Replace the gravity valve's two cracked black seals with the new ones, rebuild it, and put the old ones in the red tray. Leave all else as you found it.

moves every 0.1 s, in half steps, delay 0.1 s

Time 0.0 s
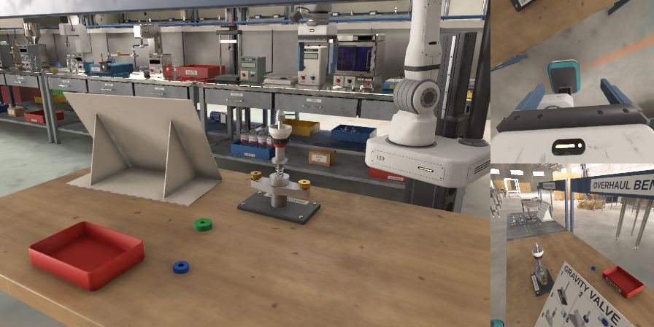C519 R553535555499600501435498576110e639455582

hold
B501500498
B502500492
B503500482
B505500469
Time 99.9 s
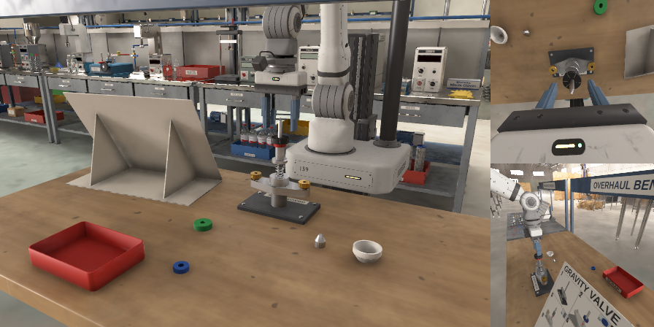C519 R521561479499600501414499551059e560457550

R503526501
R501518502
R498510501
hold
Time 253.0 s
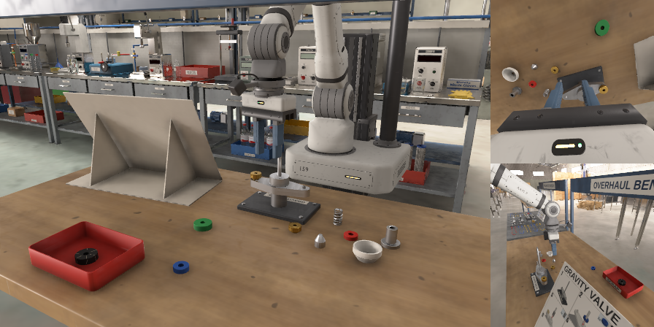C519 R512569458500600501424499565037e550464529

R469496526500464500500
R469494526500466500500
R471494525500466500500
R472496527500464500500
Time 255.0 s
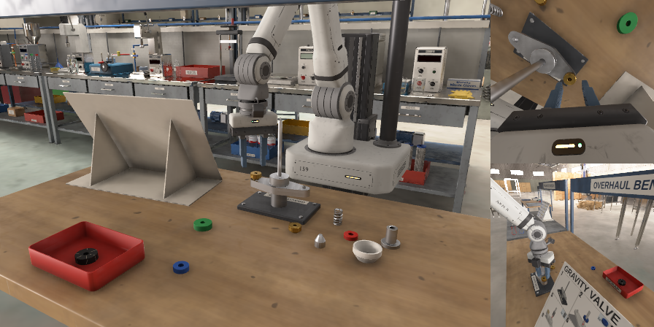C519 R505586488499600500402499480037e547461539

hold
hold
R502502499500502500500
R505506497
R507512495500504500500
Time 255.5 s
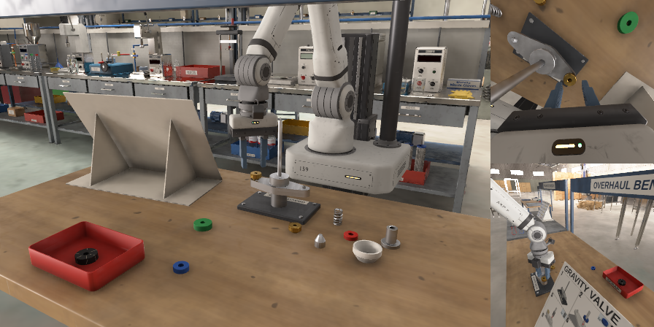C519 R505586488499600500402499481037e547461539

R508514497500506500500
R506518498
R504518499
R502516499
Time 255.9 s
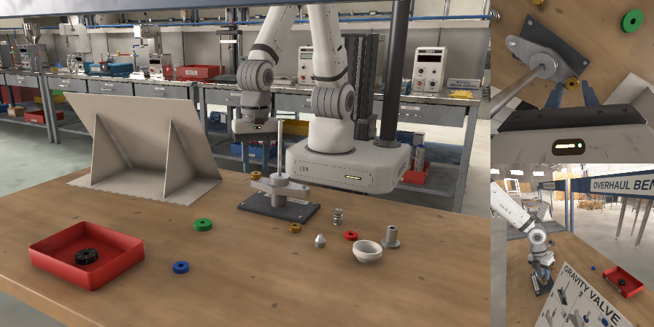C519 R506590487499600500401499483037e546462537

R500514500
R500510500
R500508500
hold
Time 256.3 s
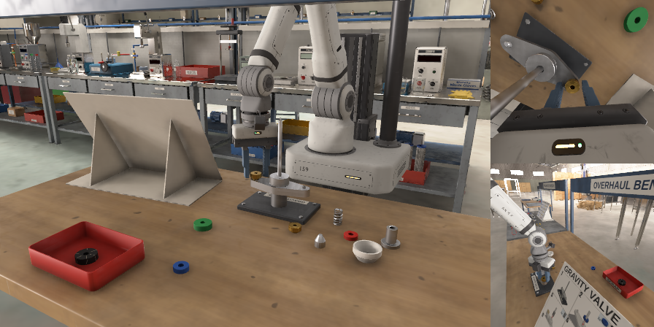C519 R506592487499600500401499483037e545463535

hold
hold
R500500500500500500463
hold
hold
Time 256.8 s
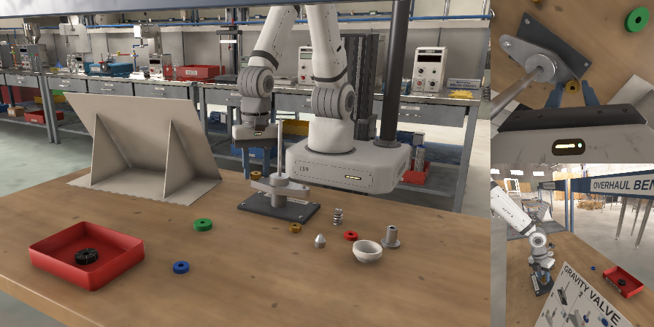C519 R506593487499600500401499483036e544463535

hold
hold
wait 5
R500498500500482500500
R500498500500458500500
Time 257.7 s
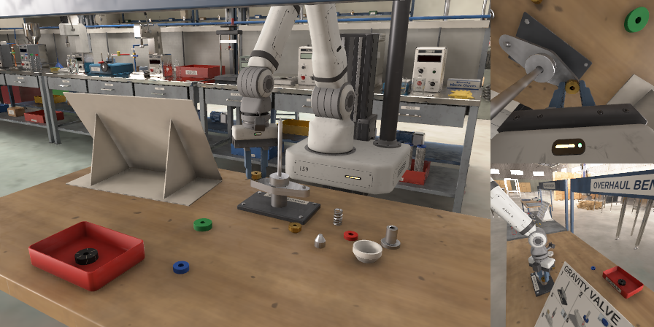C519 R506593487499600500401499483026e544463535

R500498500500432500500
R500498500500414500500
R500498500500406500500
R500498500500404500500
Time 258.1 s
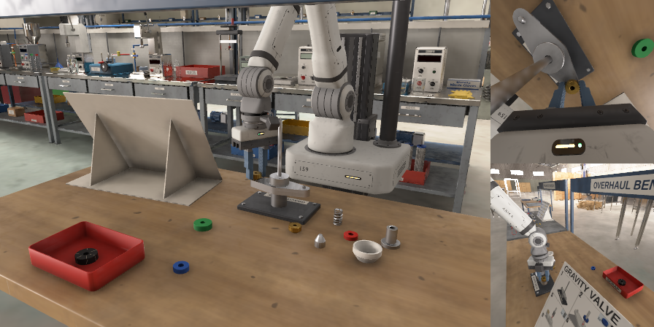C519 R506593487499600500418499443026e544463535

R500498500500404500500
R500498500500404500500
R500498500500404500500
R500496500500406500500
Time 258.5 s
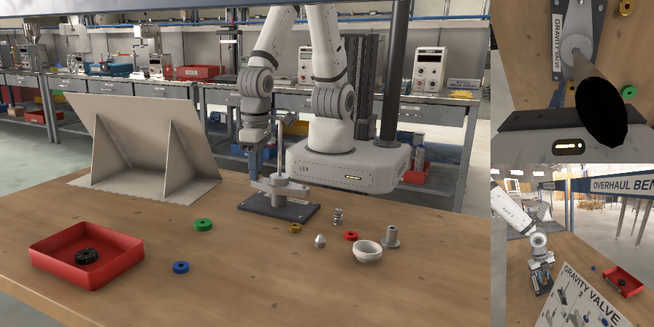C519 R505593487499600499474499404026e544463535

R500496500500422500500
R500496500500444500500
R500496500500470500500
hold
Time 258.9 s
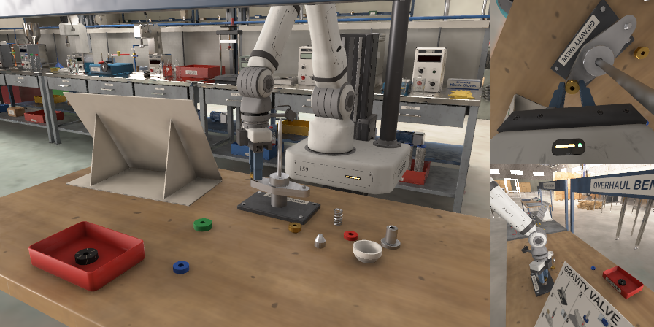C519 R505593486500600499529499404026e544463535

hold
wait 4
R500496500500500500515
R500496500500500500509
hold
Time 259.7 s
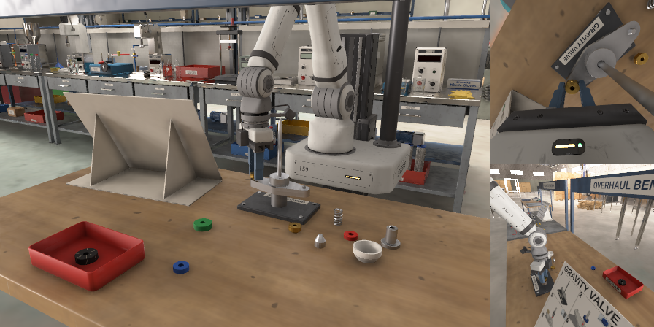C519 R505593486500600499533499406026e544463535

hold
R501500502
hold
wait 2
R500500500500520500500
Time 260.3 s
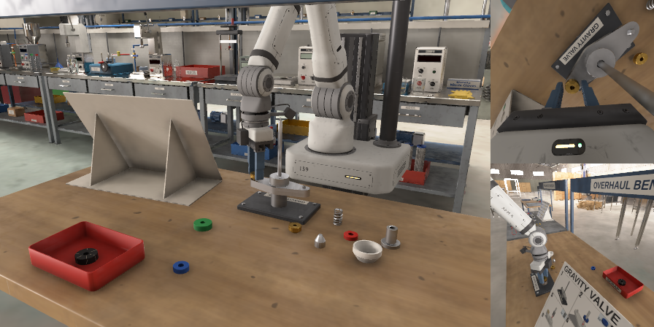C519 R505592486500600499533499406035e545463535

R500500500500542500500
R500500500500566500500
R500500500500584500500
R500502500500594500500
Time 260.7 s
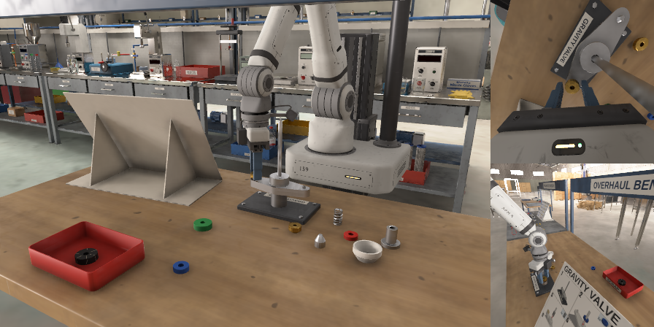C519 R505592486500600499514499401035e545463535

R501502502500596500500
R501500502500596500500
R500498500500596500500
R500500500500596500500
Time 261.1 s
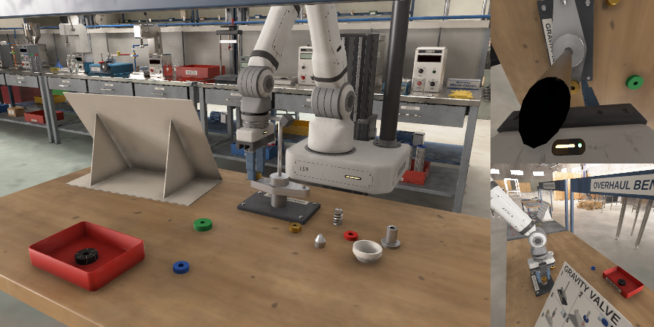C519 R506593487499600499442498419035e544463535

R500502500500594500500
R500500500500578500500
R500500500500556500500
R500500500500530500500
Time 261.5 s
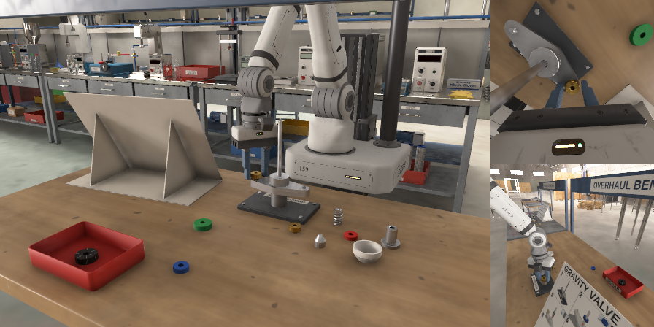C519 R506593487498600500404498471035e544463535

hold
hold
R500500500500500500465
hold
